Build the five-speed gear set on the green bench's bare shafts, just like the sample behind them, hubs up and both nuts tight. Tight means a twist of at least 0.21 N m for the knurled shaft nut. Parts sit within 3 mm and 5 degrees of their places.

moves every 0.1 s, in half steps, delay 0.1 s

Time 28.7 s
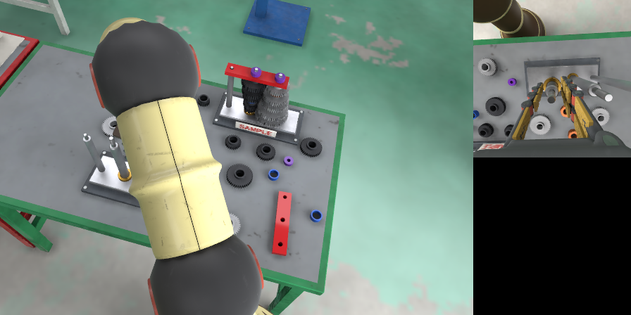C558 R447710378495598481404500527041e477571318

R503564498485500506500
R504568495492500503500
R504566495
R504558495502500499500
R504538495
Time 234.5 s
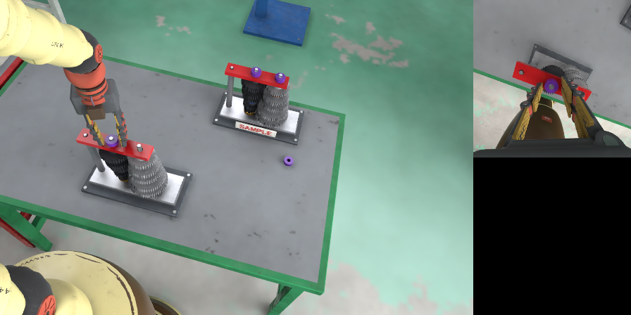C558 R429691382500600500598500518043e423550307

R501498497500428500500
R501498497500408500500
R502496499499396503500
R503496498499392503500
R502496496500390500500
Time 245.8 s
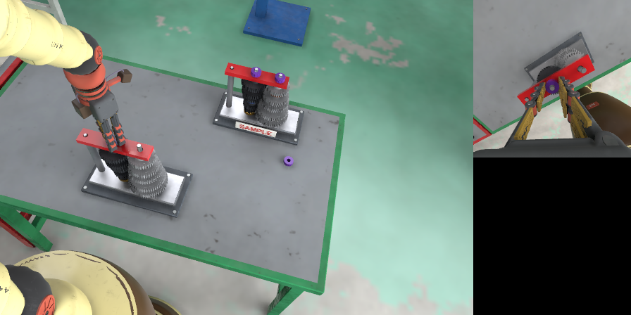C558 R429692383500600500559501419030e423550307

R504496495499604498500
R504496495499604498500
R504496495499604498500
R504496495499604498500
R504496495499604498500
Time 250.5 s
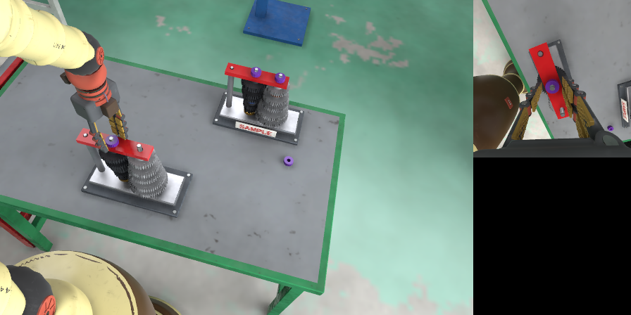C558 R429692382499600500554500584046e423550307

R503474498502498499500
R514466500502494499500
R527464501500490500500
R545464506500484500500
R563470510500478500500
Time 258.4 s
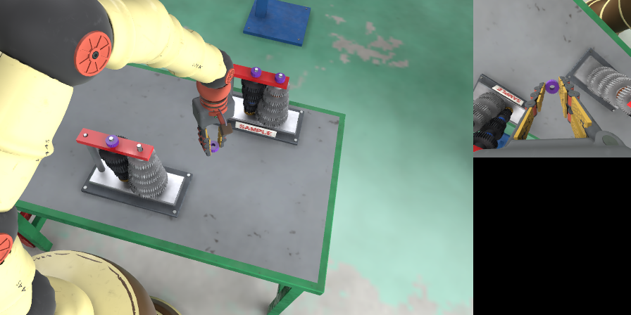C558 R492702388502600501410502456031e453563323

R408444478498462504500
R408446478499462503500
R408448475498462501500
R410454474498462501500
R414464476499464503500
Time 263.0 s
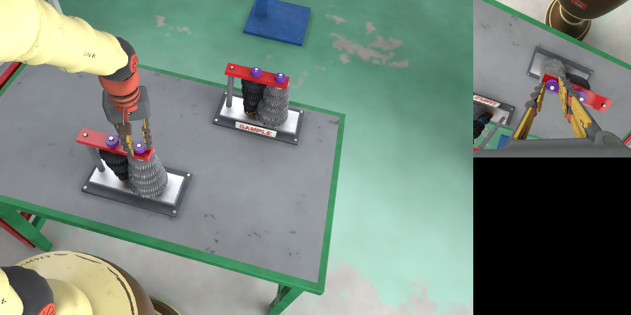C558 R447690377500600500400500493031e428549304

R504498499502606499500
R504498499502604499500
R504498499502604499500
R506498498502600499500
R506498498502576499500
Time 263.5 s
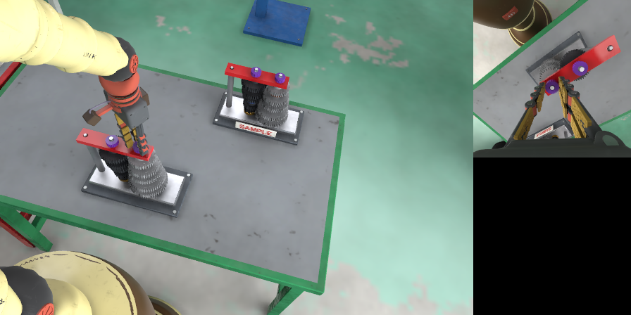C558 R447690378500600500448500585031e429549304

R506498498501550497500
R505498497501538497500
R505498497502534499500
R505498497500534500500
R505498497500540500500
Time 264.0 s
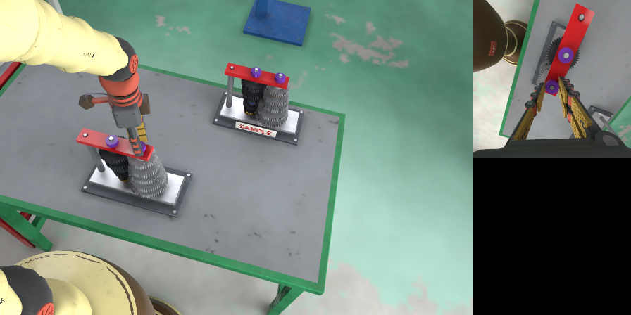C558 R447690378500600500487500599031e428549304

R505498497501564497500
R505498497501590497500
R505498497501602497500
R505498497502606499500
R505498497502606499500
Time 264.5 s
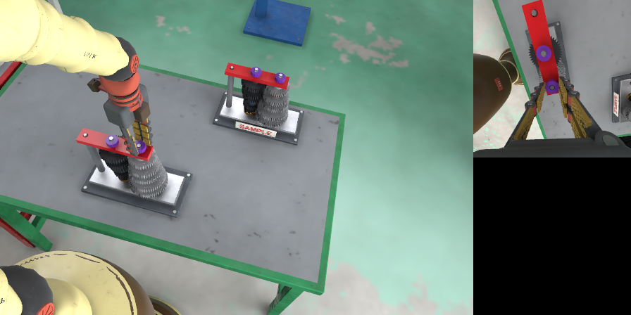C558 R447690378500600500561500579031e429549304

R504498495501604497500
R504498495499594498500
R504498495499578498514
R504498495499546498513
R504498495500518500500
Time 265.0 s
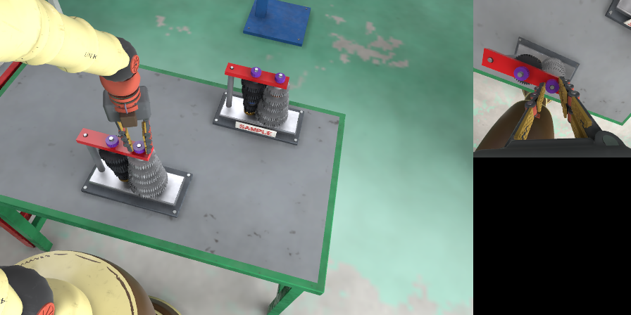C558 R447690378500600500599500511030e429549304

hold
hold
R502496499501500497500
hold
R499496498500502500500
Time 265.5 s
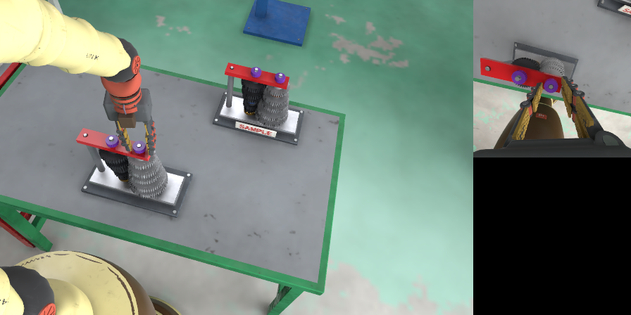C558 R448690378501600500600499502044e428549304

hold
hold
R502498496500464500500
R502498496500428500500
R501498497500408500500
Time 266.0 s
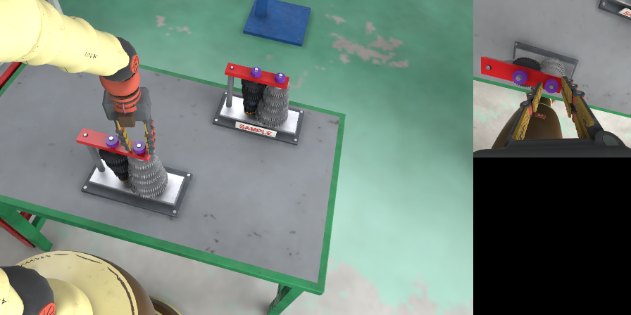C558 R448690378500600500598500520044e428549304

R501496497498396501500
R501496497498392501500
R503498498499392503500
R502498496501390502500
R502496496500390500500
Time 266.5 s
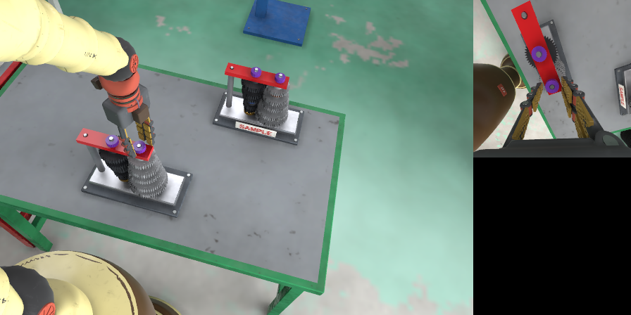C558 R447691378500600500546500589044e428549304

R501496497500392500500
R502498499498392501500
R502498499498390501500
R502496499498390501500
R502496496501392502500
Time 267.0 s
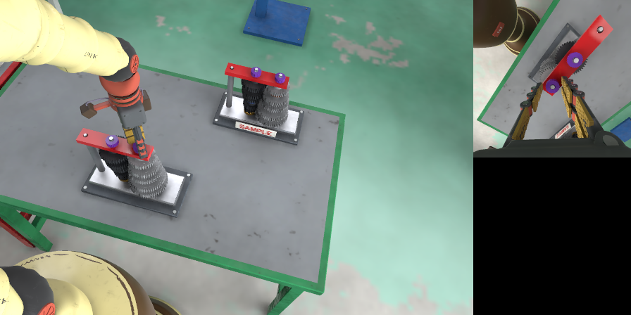C558 R447691378500600500447500585044e428549304

R502498496501392502500
R502498496500390500500
R502496499500390500500
R502496499498392501500
R501498497498392501500
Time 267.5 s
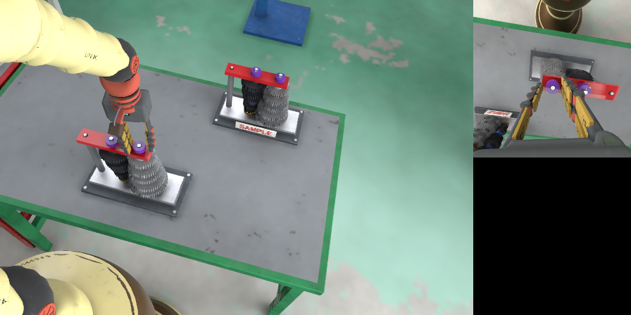C558 R448690378500600500401500487044e429549304

R501498497500390500500
R501496497500390500500
R501496497500392500500
R502498496501392502500
R502498496499392503500
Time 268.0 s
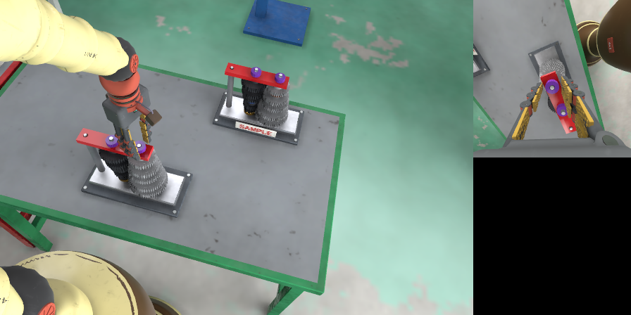C558 R447690378501600500452500413044e428549304

R502496499498390501500
R502496499500390500500
R501498497500394500460
R501498497500404500460
R501496497501418502460
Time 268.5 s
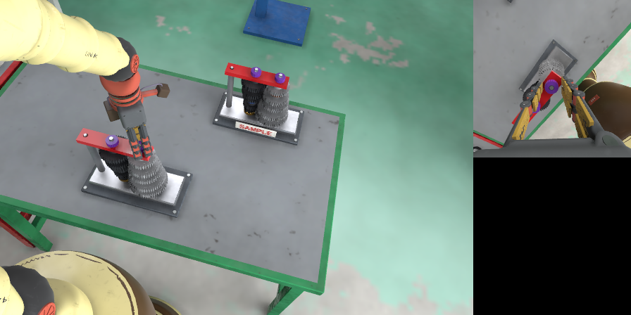C558 R448691378501600500550500414044e428549304

R502496496501452502500
R503496498500484500500
R502498499500498500462
hold
hold
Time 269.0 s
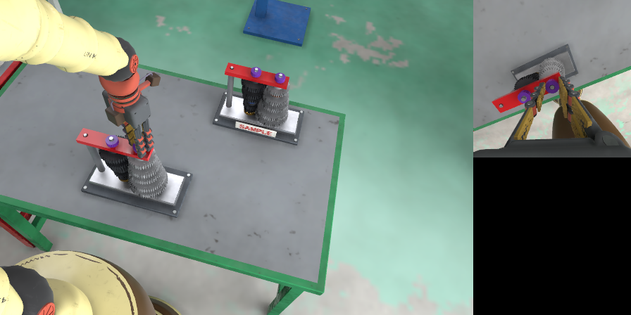C558 R447690378500600500580500440031e428549304

hold
hold
hold
R504498495500534500500
R504498495500572500500
R504498495500594500500
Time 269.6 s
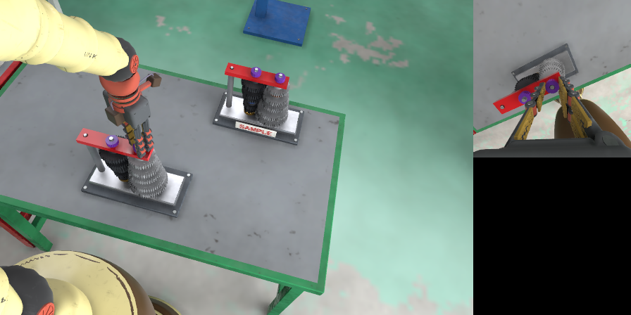C558 R447690378500600500568500427030e429549304

R504498495501604497500
R504498495501610497500
R504498495500612500500
R504498495500612500500
R504498495499612498500
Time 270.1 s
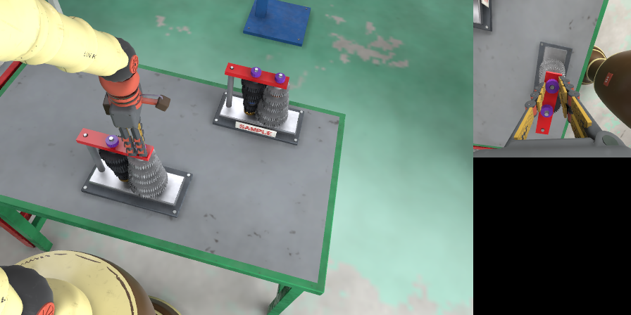C558 R447691378500600500486500401030e429549304

R504498495499610498500
R504498495502610499500
R504498495502612499500
R502498496499612498500
R502498496499610498500
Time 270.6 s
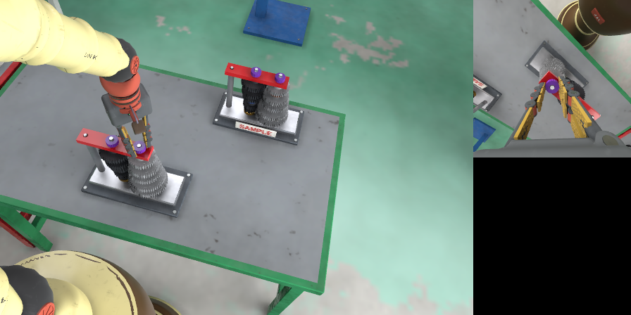C558 R447691378500600501404500471030e429549304

R502498496500610500500
R502498496502612499500
R502498496501612497500
R503498498501612497500
R503498498500612500500
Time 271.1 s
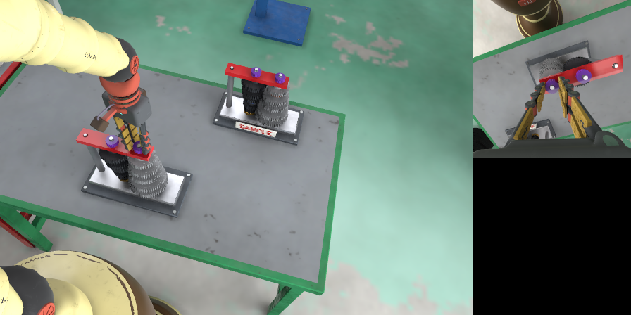C558 R447691378500600500420500560030e428549304

R505498497500610500500
R505498497501610497500
R505498497501612497500
R505498497501606497500
R505496497500580500500
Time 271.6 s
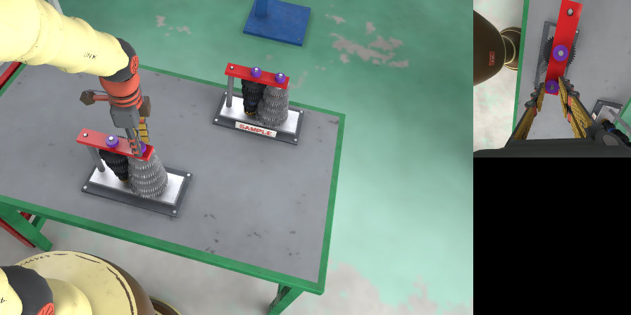C558 R447691378500600500520500598030e429549304

R505496497500554500500
R505496497501542497500
R505496497501538497500
R505496497499536498500
R505496497499542498500
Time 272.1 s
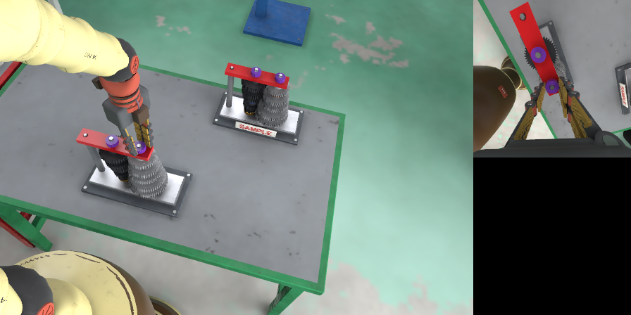C558 R447691378500600500560500580030e429549304

R505496497501568497500
R505496497502590499500
R505496497502574499500
R505496497501546497500
R505496497499532498500
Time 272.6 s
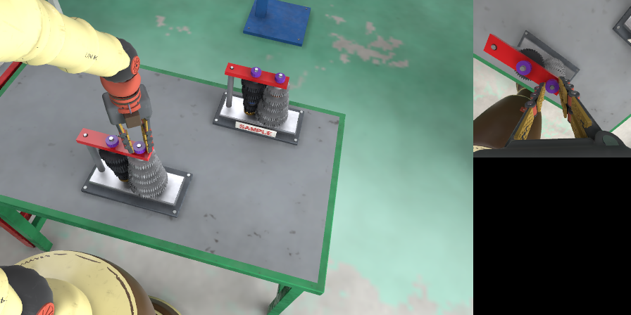C558 R447691378500600501596500529030e429549304

R505496497499530498500
R504496495501528497500
R504496495501526497515
R505496497499520498512
R505496497499510498500
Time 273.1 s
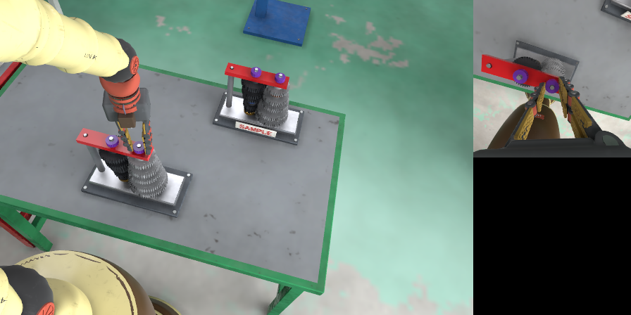C558 R447691378500600501600500506030e429549304

hold
R504496495500502500500
R502498496500502500500
hold
hold
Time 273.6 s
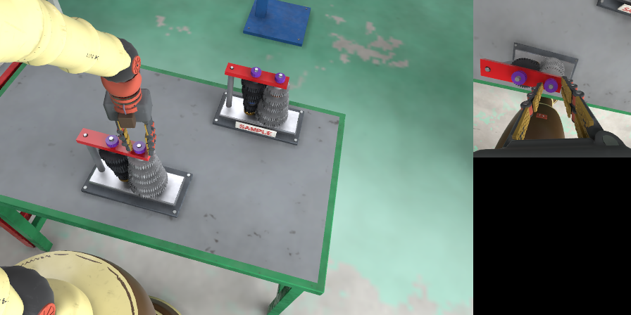C558 R448691377500600500600500501043e429549304

hold
hold
hold
R502496496500466500500
R501496497500430500500
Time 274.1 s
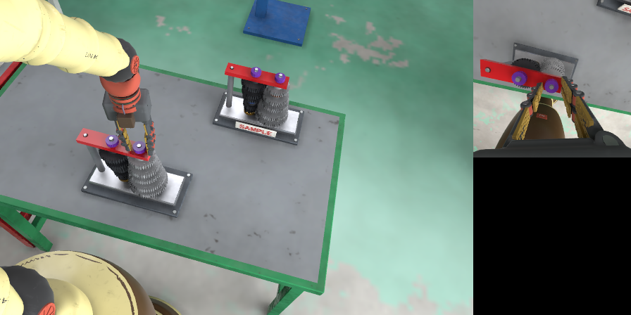C558 R448691378500600500599500512043e428549304

R502496499500408500500
R502498499500396500500
R502498496498392501500
R502498496498392501500
R502496499499392503500
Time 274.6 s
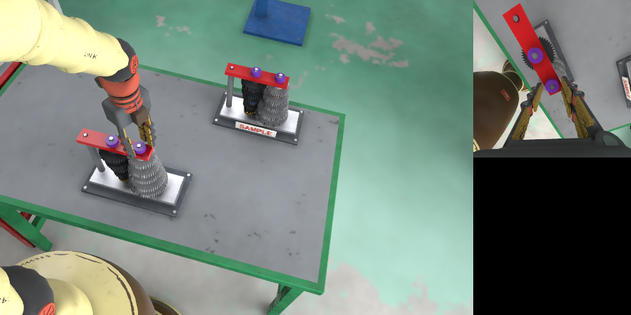C558 R448691378501600500556500583043e428549304

R501496497499390503500
R502496496500390500500
R502498496500392500500
R501498497498392501500
R502498499498392501500
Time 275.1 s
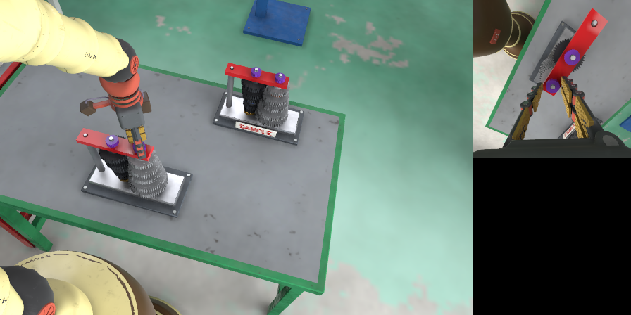C558 R447691377501600500457500590043e428549304

R502496499501390502500
R502496496501390502500
R502496496500392500500
R501498497500392500500
R502498499498392501500
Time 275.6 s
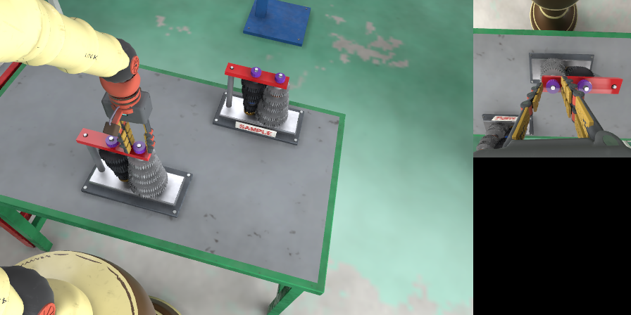C558 R448691378500600500400500509043e428549304

R502498499498392501500
R502496499500390500500
R501496497500390500500
R499496496500392500500
R502498496500392500500
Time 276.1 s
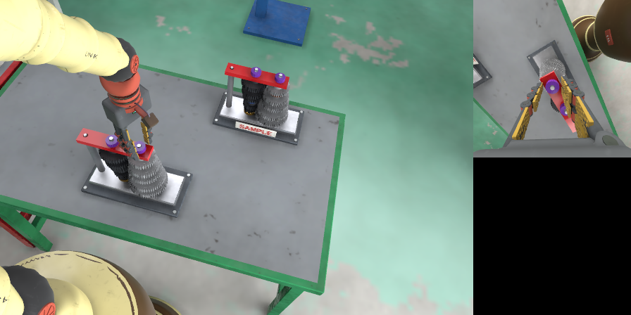C558 R447691378501600500442500419043e428549304

R503498498499392503500
R502496499498392501500
R502496499500390500500
R501498497501392502460
R501498494501404502460
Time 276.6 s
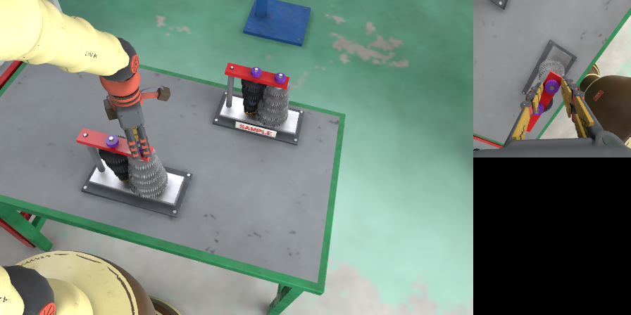C558 R448691378500600500540500408043e428549304

R502496496500420500460
R501496497500452500500
hold
R502498499500498500460
hold
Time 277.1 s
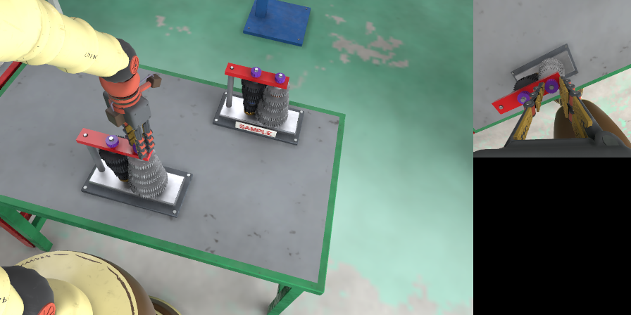C558 R447691378500600500578500438032e428549304

hold
hold
hold
hold
R504496495500534500500
R504496495500572500500
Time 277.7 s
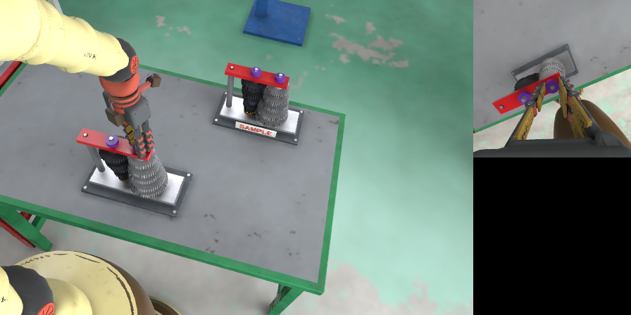C558 R447691378500600500576500436030e429549304

R504498495500594500500
R504498495499604498500
R504496495501610497500
R504496495501610497500
R504498495500610500500
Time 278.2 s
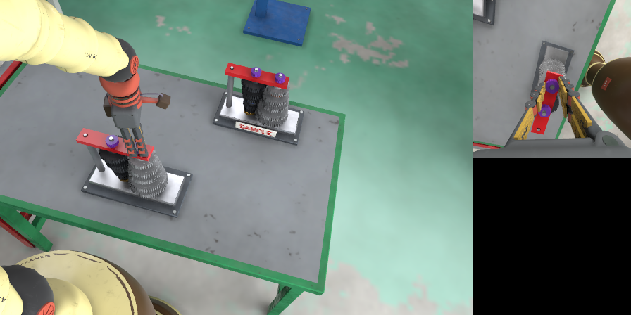C558 R447691378500600500495500400030e428549304

R504498495500610500500
R504496495500612500500
R504496495499612498500
R504496495499610498500
R504496495501610497500
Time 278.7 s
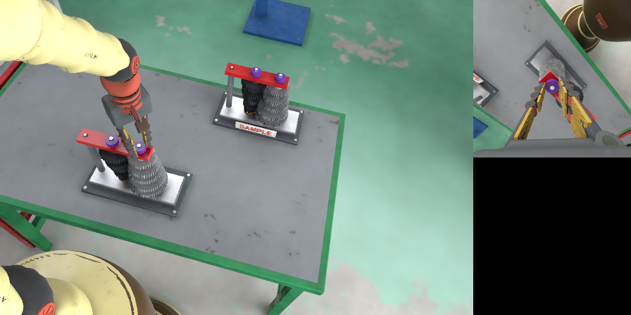C558 R447691378500600500412500453030e429549304

R502496496502612499500
R502498496502610499500
R502498496500610500500
R502498496499612498500
R503498498499612498500
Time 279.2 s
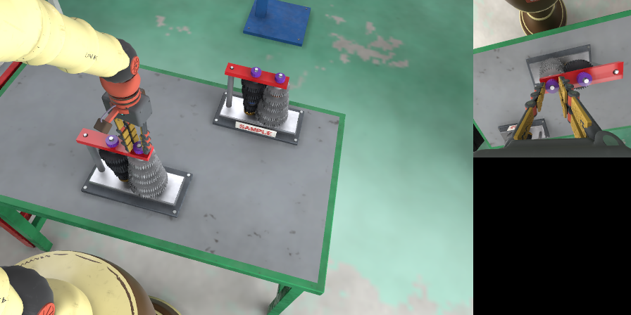C558 R447691378500600500415500552030e429549304

R503498498502610499500
R503498498502610499500
R503498498501610497500
R505498497501610497500
R505498497502610499500
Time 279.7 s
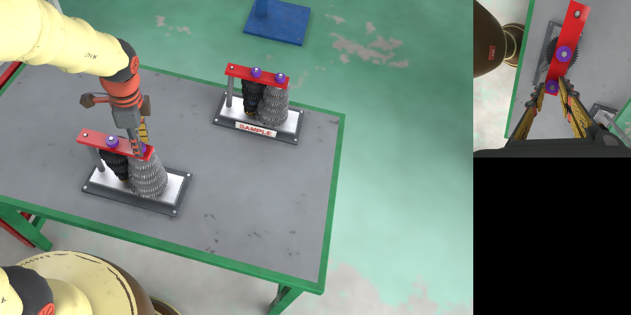C558 R447691378500600500512500599030e429549304

R505498497502610499500
R505496497502604499500
R505496497501578497500
R505496497501552497500
R505496497500540500500
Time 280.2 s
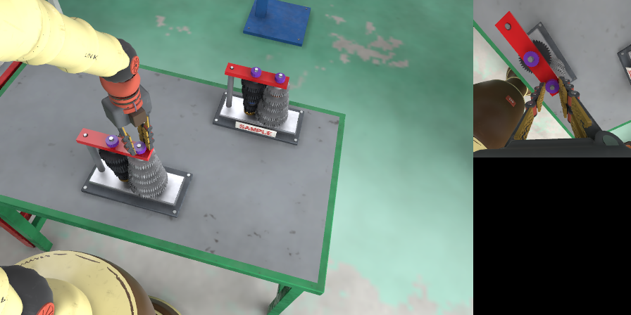C558 R447691378500600500577500563030e429549304

R505496497500538500500
R505496497501536497500
R505496497501540497500
R505496497501556497500
R505498497499568498515
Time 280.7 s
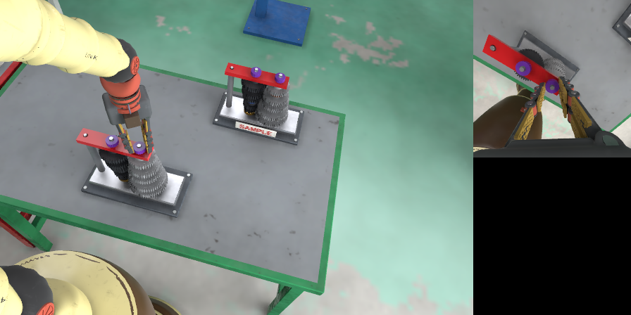C558 R447691378500600500597500524030e429549304

R505498497499548498513
R505496497501520497500
R505496497502506499500
hold
R501498497
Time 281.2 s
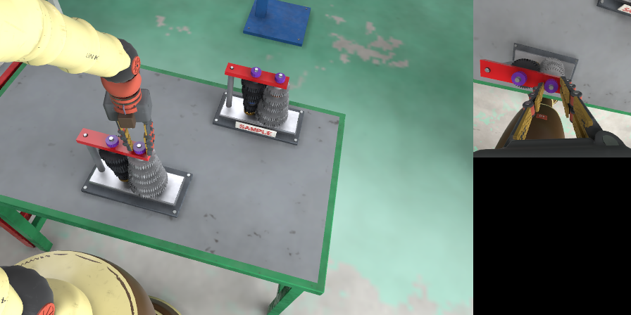C558 R448691378500600500600500501040e429549304

hold
hold
hold
hold
R502496496500466500500
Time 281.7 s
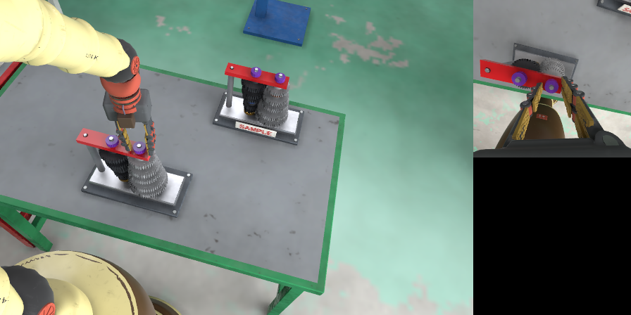C558 R448691378500600500600500501043e429549304

R502498496500430500500
R501498497500408500500
R501498497498396501500
R501496497498392501500
R502496499500392500500
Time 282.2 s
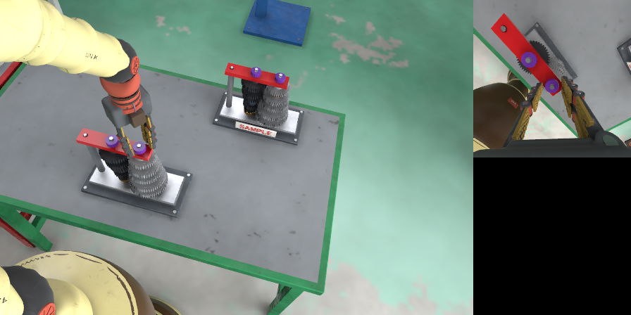C558 R447691378500600500572500570043e429549304

R502496496500392500500
R502498496498392501500
R502498496499392503500
R502496499499392503500
R502496499500392500500
